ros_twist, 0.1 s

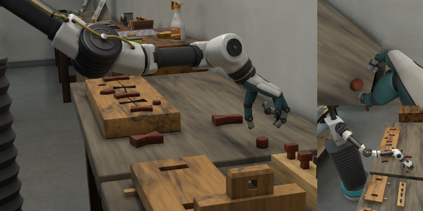R 456 -692 66, 0 0 -100, 67 -74 0, 52, tips 15 13 124, 23 81 126, 7 81 126, -10 40 66, -22 39 60. Base. Camera -753 -1164 443, 81 53 -24, 54 -84 -5

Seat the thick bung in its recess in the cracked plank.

twist: {linear: {x: 0.004, y: 0.012, z: -0.036}, angular: {x: 0.00, y: 0.00, z: 0.00}}
gripper: {position: 0.052}
thumb: {thumb_x: 0.000, thumb_y: 0.000, thumb_z: 0.000}
index: {index_x: 0.000, index_y: 0.000, index_z: 0.000}
middle: {middle_x: 0.000, middle_y: 0.000, middle_z: 0.000}
ring: {ring_x: 0.000, ring_y: 0.000, ring_z: 0.000}
little: {little_x: 0.000, little_y: 0.000, little_z: 0.000}
cmd_vel: {linear: {x: 0.000, y: 0.000}, angular: {z: 0.00}}
